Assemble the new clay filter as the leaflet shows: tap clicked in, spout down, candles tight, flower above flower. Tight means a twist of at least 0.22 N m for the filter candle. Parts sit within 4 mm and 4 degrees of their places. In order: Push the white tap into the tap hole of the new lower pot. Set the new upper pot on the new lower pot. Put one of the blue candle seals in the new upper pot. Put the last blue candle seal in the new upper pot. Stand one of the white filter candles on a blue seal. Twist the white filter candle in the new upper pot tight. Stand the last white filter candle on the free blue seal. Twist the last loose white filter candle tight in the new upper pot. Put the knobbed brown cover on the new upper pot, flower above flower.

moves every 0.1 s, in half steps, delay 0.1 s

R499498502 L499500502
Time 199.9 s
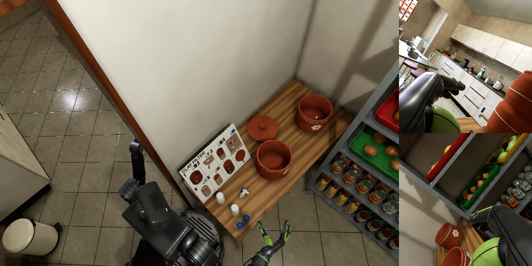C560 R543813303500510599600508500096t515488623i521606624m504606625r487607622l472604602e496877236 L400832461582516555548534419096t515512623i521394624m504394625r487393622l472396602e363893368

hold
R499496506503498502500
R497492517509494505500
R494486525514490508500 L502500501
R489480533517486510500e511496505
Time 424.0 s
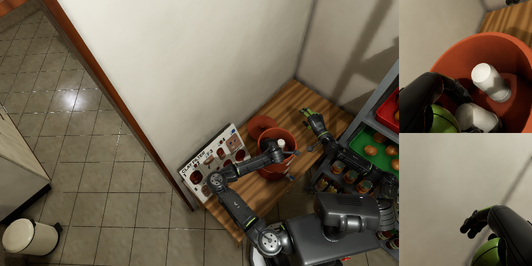C560 R604832444470557576480418554055t515512625i524582626m506582625r490540566l479539560e684839349 L557842399499600500480500402039t517480624i524427625m506425625r490460562l479460556e483793341

L498498500500590498500r500500497l500500498
L498496500500582500500r500500497l500500498
L498496500502580498500
L496496500502580498500t498483496i500507499r500499497l500499498
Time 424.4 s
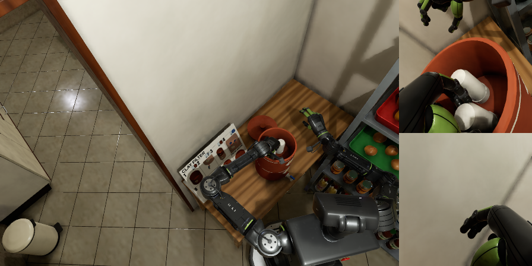C560 R604832444470557576480418554055t515512625i524582626m506582625r490540566l479539560e684839349 L557842399499600500425499434039t517480624i523427625m506426625r490460559l479460554e479792337

L498496500500578498500
L498496502500582500500e537546528
L498498502500596500500t497483497r499499499l500499498
L498498502500606498500
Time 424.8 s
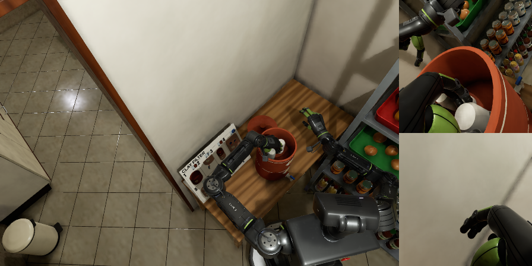C560 R604832444470557576480418554055t515512625i524582626m506582625r490540566l479539560e684838349 L557842399499600500400499492039t517480624i524427625m506426625r490459557l478459552e486800343

L500498502500612498500
L500496500500594500500t498490498i499505499m500506498e585482553
L500496500500550500500t500499500i500501500m500501500l500500501
L500498500t500502500i500499500m500499500
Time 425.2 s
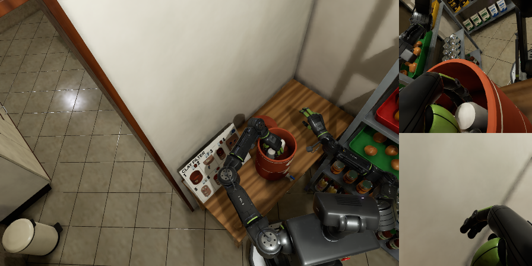C560 R604832444470558576480418554055t515512625i524582626m506582625r490540566l479539560e684839349 L557842399500600500415500552040t518480624i525426625m507425625r490458557l478458551e500798352

L500498498500500500500t499504500i500497500m500497500
L500498498500480500500t498508500i500493500m500493500r501501501l500501501
L500498498500438500500t498508500i499492500m500493500r500500503l501502503
L498498496500406500500t498505500i499495500m500496500r500501504l501502505e420504451
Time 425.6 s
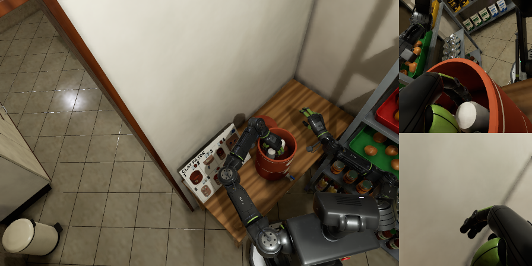C560 R604832444470558576480418554055t515512625i524582626m506582625r490540566l479539560e684839349 L557842400499600500406499534053t516487625i525420625m507419625r490459558l478459553e495799349

L497498494500396500500t499501500
L499496494502398498500m500501500r500501506l500500503
L502496496502408498500l500500502
L500496498502416498500e471472477
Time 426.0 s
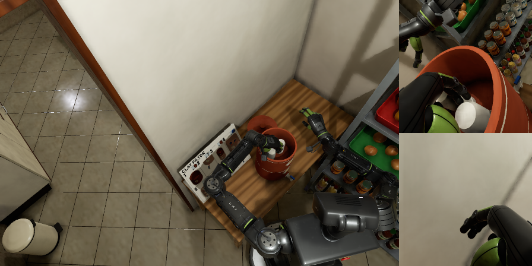C560 R604832444470557576480418554055t515512625i524582626m506582625r490540566l479539560e684839349 L557842399499600500405499468056t515488625i524418625m507418625r490460563l478460557e483798341

L502498498500418498500r500500502l501500501e484478488
L502498498500418498500l501500501
L500498496500418500500
L500496498500414500500l500501501
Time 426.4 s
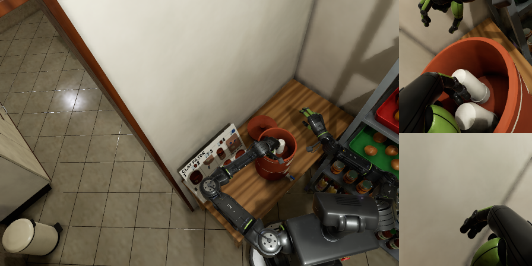C560 R604832444470558576480418554055t515512625i524582626m506582625r490540566l479539560e684839349 L557842399500600500448500415055t515488625i524418625m507418625r490460566l479460559e479793338

L500498498500406500500
L502498498500398500500
L502498498500392502500
L500496500500414502500t500488500i500512500m500512500
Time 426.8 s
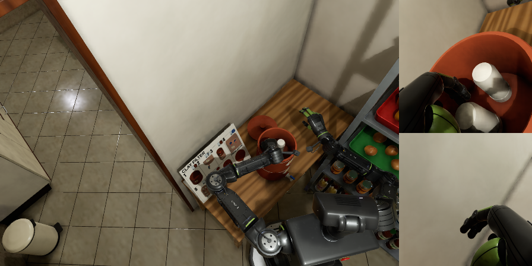C560 R604832444470558576480418554055t515512625i524582626m506582625r490540566l479539560e684839349 L557842399501600500510500400055t515488625i524418625m507418625r490460566l478461559e485793343

L500498498500460502500
Lt500493500i500508500m500507500
L498500496500502500500t500497499i500498500m500498499r500500499
Lt500491498i499501499m499501498r500500497l501499498
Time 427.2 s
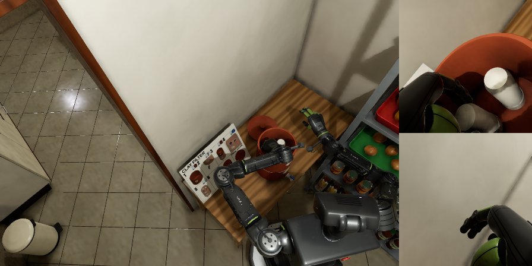C560 R604832444470558576480418554055t515512625i524582626m506582625r490540566l479539560e684839349 L557842399500600500536500407041t515482625i524426626m507426626r490460566l478461560e494794349

Lt501484497i499505499m499505498
Li499506499r500500497l501499497
Lt500483497i499509499m500509499r500500497
Ll500500498
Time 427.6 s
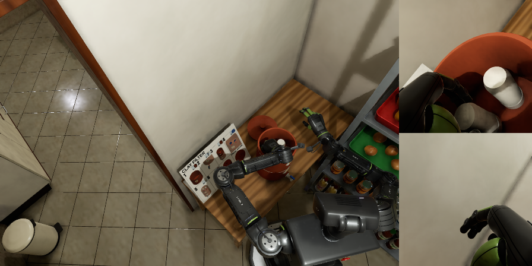C560 R604832444470558576480418554055t515512625i524582626m506582625r490540566l479539560e684839349 L557842399500600500536500407039t516480624i523426625m506427625r490460563l479460556e494794349

L496498498500526500500m500508498r500500497l500500498
L498500498500570500500l500500498
L498500496500596500500t500482496r500499497l500499498e436496453
L496500496500602500500
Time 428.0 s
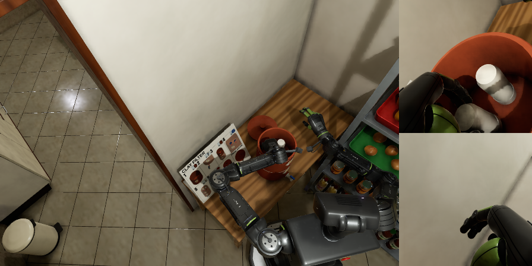C560 R604832444470558576480418554055t515512625i524582626m506582625r490540566l479539560e684839349 L557842399500600500494500400039t515481624i523427625m506428625r490460560l479460554e485793343

L496500498500596500500r500499497l500499498e455484463
L498498498500588498500
L498498500500582498500
L498498500502580498500r500499499l500499499
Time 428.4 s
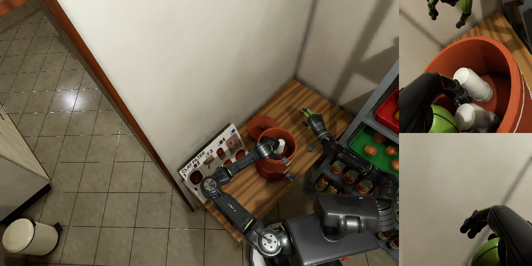C560 R604832444470557576480418554055t515512625i524582626m506582625r490540566l479539560e684839349 L557842399499600499432499426039t516481624i523427625m506428625r490459557l478459552e479792338

L496498500502578498500
L498498502500578500500e524532519
L498498502500588500500t498483496r499499499e542548529
L498498500500600500500
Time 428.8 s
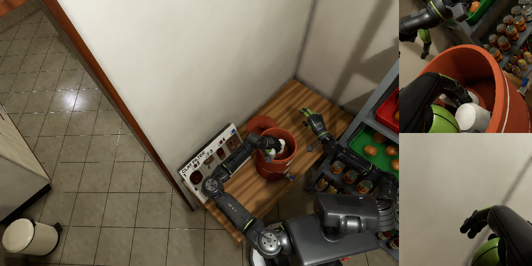C560 R604832444470557576480418554055t515512625i524582626m506582625r490540566l479539560e684839349 L557842399499600500402499479039t517480624i523426625m506427625r490458556l478458551e484799341

L498498500500608500500
L500498500500612500500t497484497
L500498500500582498500t498493499i500504499m500504499e574482544
L500498500500536500500t500501500i499500500m500501500
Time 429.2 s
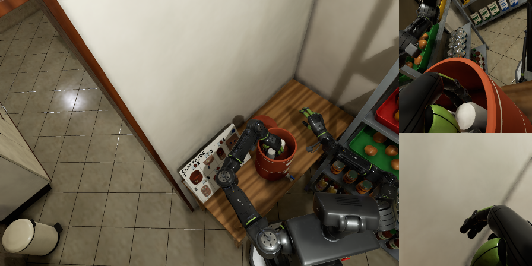C560 R604832444470558576480418554055t515512625i524582626m506582625r490540566l479539560e683839349 L557842399500600500411500546039t517480624i524426625m506427625r489457556l478458551e497800350

L500498500500506500500t500502500i500498500m500498500
L500498500500498500500t500504500i500496500m500496500
L500500500500468500500t499507500i500492500m500492500r500501502l500501502
L500500498500426502500t498507500i500494500m500493500r500501504l500501503
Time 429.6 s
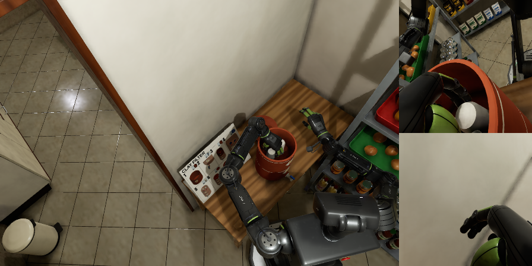C560 R604832444470558576480418554055t515512625i524582626m506582625r490540566l479539560e684839349 L557842400500600500413500550045t517483624i524423625m506424625r489457556l478458551e501798352

L497498494502402500500t498504500r501503505l501502505e415502447
L497496494502396500500m500499500r500501506l501501503
L497496494500402498500r500500504l501502504
L500496496502410498500r500499503
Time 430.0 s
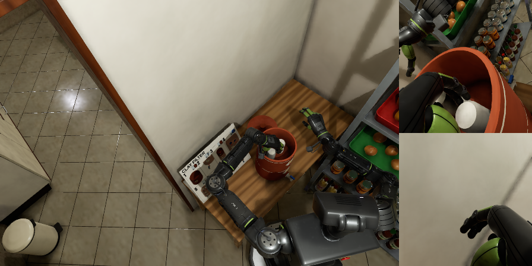C560 R604832444470557576480418554055t515512625i524582626m506582625r490540566l479539560e684839349 L557842399499600500404499472056t515489624i523418626m506418625r490460563l478460556e483798340

L502496498502416498500r500500502l501501503
L504498498500418498500r500500502
L502498498500420500500l500500501
L500498496500418500500r500500501
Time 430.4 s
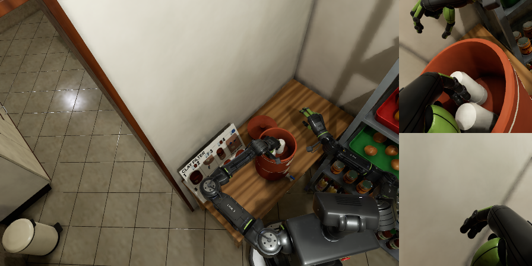C560 R604832444470558576480418554055t515512625i524582626m506582625r490540566l479539560e684839349 L557842399499600500438499421056t515489624i523418626m506418625r490459565l479461559e479794337

L500496498502410500500
L500498498500402500500
L500498498500396500500
L500500500500394500500t500496500i500503500m500503500
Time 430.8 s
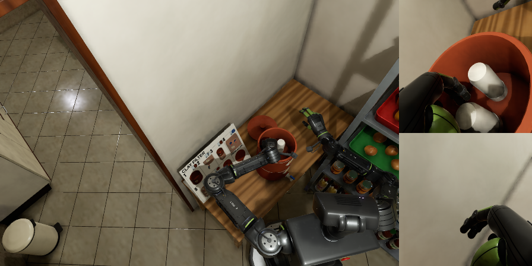C560 R604832444470558576480418554055t515512625i524582626m506582625r490540566l479539560e684839349 L557842399500600500495500400056t515489624i523418626m506418625r490460566l478461559e483793341

L500498500500428502500t500488500i500512500m500512500
L500498498500474502500t500488500
L498498496t500498500i500501500m500501500
L498498496498506500500t501494499i500498499m500499499r500500499l501500499
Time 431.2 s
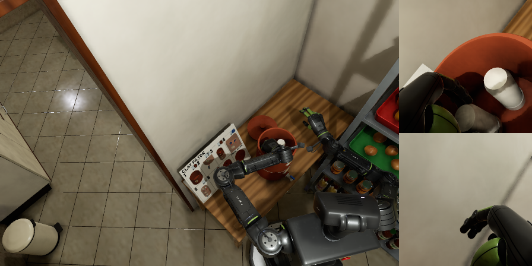C560 R604832444470558576480418554055t515512625i524582626m506582625r490540566l479539560e684839349 L557842400500600501537501407042t515483625i524427626m506426626r490460566l478461559e494795348

L498500496498538500500t501487497i499501499m500503498r500500497l501500497
L498498498500578500500t501484497i499506499m500506498e445498462
L496498498500598500500r500500497
L496498498500602500500t499483497i500508499m500508499r500500497l501499497e442494454
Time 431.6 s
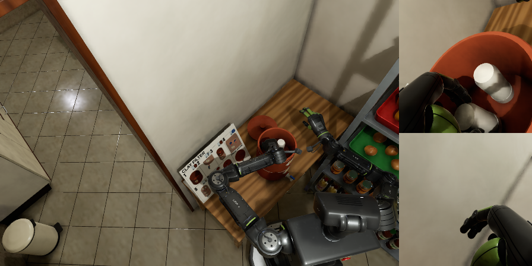C560 R604832444470557576480418554055t515512625i524582626m506582625r490540566l479539560e684838349 L557842399499600499489499401040t517480624i523426625m506425624r490460563l479461557e484794342

L496498498502596498500m500509499e462486466
L496496500502588498500r500500497
L498498500500582498500t498484497r500499497l500500498
L498498500500580498500l500500498
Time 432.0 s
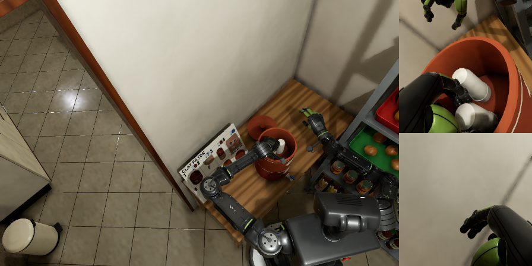C560 R604832444470558576480418554055t515512625i524582626m506582625r490540566l479539560e683838348 L557842399499600499429499430039t517480624i524427625m507426625r490460559l479460554e479793337

L498498500502580498500
L498498502502584500500t497483496r500499498l500499499e531548523
L498498502500594500500
L498498500500604498500
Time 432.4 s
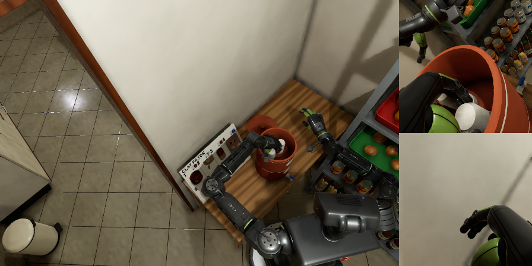C560 R604832444470558576480418554055t515512625i524582626m506582625r490540566l479539560e684839349 L557842399499600500401499487039t518480624i524427625m507426625r490458557l479459552e485800342

L498498502500606498500t496484496r499499499l500499499
L500498502500586500500t498491498i499504499m500505498r500499499
L500498500500544500500t500499500i500501500m500501500r500501500l500501500
Lt500502500i500498500m500498500r500501501l500501501
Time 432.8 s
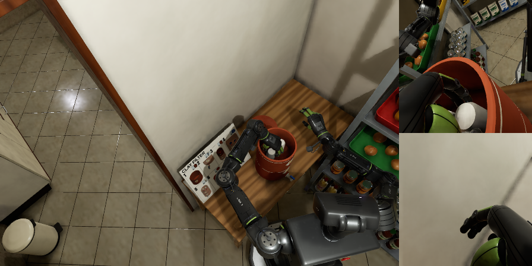C560 R604832444470558576480418554055t515512625i524582626m506582625r490540566l479539560e683839349 L557842399500600500410500544040t519480624i524426625m507425625r490458556l478459551e498801350

L500498500500498500500t499504500i500496500m500496500
L500498498500480500500t498508500i500493500m500492500r500500502l501500502
L500498498500444500500t497507500i499492500r500500504l501501504
L498498496500418500500i500496500m499497500r500501503l500501503
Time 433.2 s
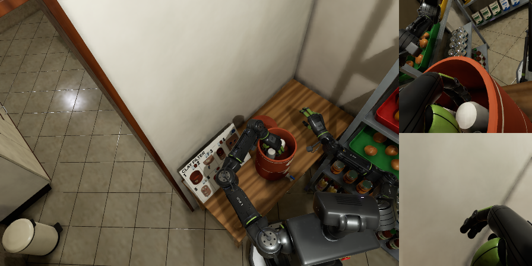C560 R604832444470558576480418554055t515512625i524582626m506582625r490540566l479539560e684839349 L557842400499600500403499525054t517487624i524419625m507418625r490459559l479460554e494801348

L497498494502410500500t498501500r500502504e434496455
L498498496502410500500i500501500r500502503l500500502
L500498498502412498500r500501503
L502498498500412498500r500500502
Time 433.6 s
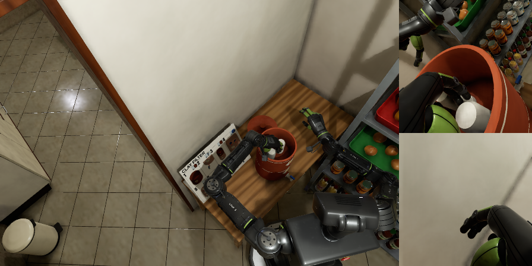C560 R604832444470558576480418554055t515512625i524582626m506582625r490540566l479539560e684839349 L557842400499600500409499459055t515488624i524418625m506418625r490461563l478461557e481800339

L502498496500414498500l500500502e486504485
L502498498500416498500r500499501e502530496
L500498498500412500500r500499501
L500498498500418500500t500493500i500507500m500507500r500499502l501500501
